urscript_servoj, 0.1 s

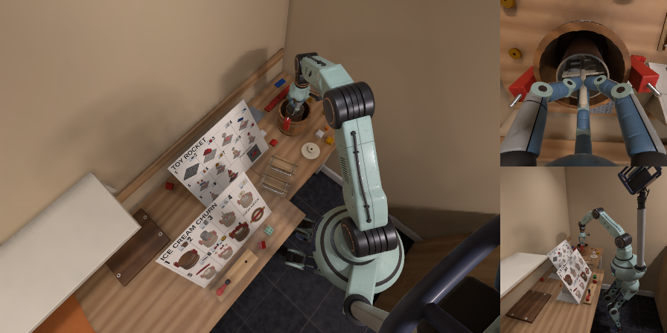R joints 58 44 76 9 56 -108, 310 -511 936, 1 1 -100, 71 71 2, 5, tips 0 -11 146, 8 5 147, -10 5 146. Torso joints 280. Base. Camera 245 181 1861, 16 -34 -93, -94 -34 -4
servoj([1.0135, 0.7619, 1.3313, 0.1541, 0.9846, -1.8825])
rq_move(246)
set_thumb([0.000, -0.011, 0.146])
set_index([0.008, 0.005, 0.147])
set_middle([-0.010, 0.005, 0.146])
set_torso([0.280])
set_base([0.000, 0.000, 0.0000])

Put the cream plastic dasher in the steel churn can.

rq_move(255)
set_thumb([0.000, -0.010, 0.145])
set_index([0.008, 0.004, 0.146])
set_middle([-0.009, 0.004, 0.146])
set_base([0.000, 0.000, -0.0002])
